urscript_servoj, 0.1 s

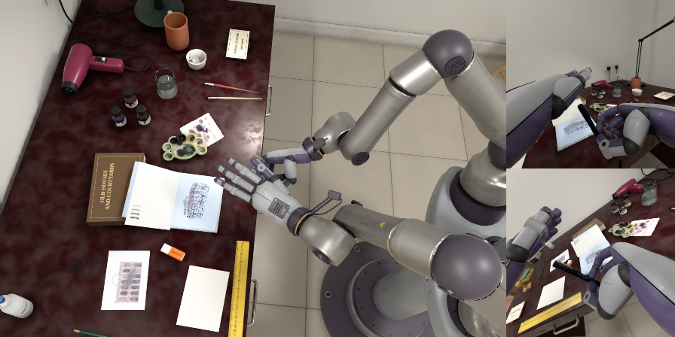R joints -16 46 118 -14 -33 68, 592 12 116, 15 88 -45, 93 -28 -23, 0, tips 17 41 114, 24 59 116, 6 32 79, -11 28 70. L joints -17 40 118 -9 -40 19, 606 8 166, 32 -60 -73, -91 3 -42, 33, tips 61 -114 82, 33 -158 105, 5 -170 111, -22 -161 106. Camera 587 462 1121, 5 -45 -89, -97 -23 7
servoj([-0.2723, 0.8029, 2.0516, -0.2441, -0.5776, 1.1933]) # right
rq_move(255) # right
set_thumb([0.017, 0.041, 0.114]) # right
set_index([0.024, 0.059, 0.116]) # right
set_middle([0.006, 0.032, 0.079]) # right
set_ring([-0.011, 0.028, 0.070]) # right
servoj([-0.3037, 0.7034, 2.0633, -0.1586, -0.6919, 0.3321]) # left
rq_move(174) # left
set_thumb([0.061, -0.114, 0.082]) # left
set_index([0.033, -0.158, 0.105]) # left
set_middle([0.005, -0.170, 0.111]) # left
set_ring([-0.022, -0.161, 0.106]) # left

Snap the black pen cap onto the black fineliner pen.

servoj([-0.2716, 0.8028, 2.0520, -0.2463, -0.5780, 1.1948]) # right
set_thumb([0.019, 0.055, 0.100]) # right
set_index([0.023, 0.050, 0.111]) # right
set_middle([0.005, 0.032, 0.079]) # right
set_ring([-0.011, 0.028, 0.071]) # right
servoj([-0.3129, 0.7610, 2.0271, -0.1788, -0.7079, 0.2087]) # left
rq_move(173) # left
set_index([0.034, -0.158, 0.105]) # left
set_ring([-0.023, -0.160, 0.106]) # left
